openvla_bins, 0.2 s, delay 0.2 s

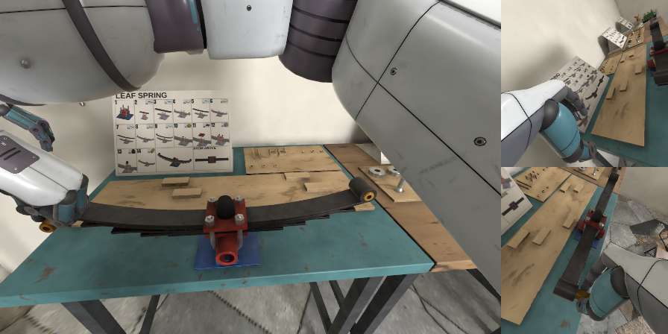R -327 83 323, -41 69 59, 91 34 23, 6, tips 21 39 153, 24 74 155, 9 56 78. L -529 -34 452, 19 73 66, -69 57 -45, 57, tips 21 -19 153, 30 -97 155, 6 -96 155. Base. Head -4 31. Camera 390, 0 -86 -52

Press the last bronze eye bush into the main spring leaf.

128 127 129 128 128 128 0 128 128 128 128 128 128 128 128 128 128 128 128 128 128 128 121 128 128 128 128 128 128 128 128 128 128 128 128 128 128
